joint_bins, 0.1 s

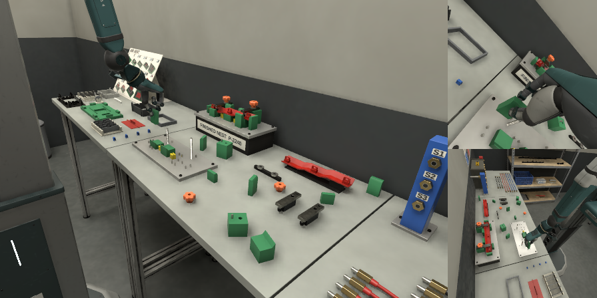R joints 93 49 119 -28 -2, 50 -513 117, -2 -5 -100, -1 -100 5, 1, tips 20 36 125, 22 58 126, 6 45 62. Torso joints 855. Base. Camera -889 -23 445, 68 -61 -42, -66 -75 3

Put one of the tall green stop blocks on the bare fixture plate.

130 128 128 127 127 0 128 128 128 128 128 128 128 128 128 128 128 128 128
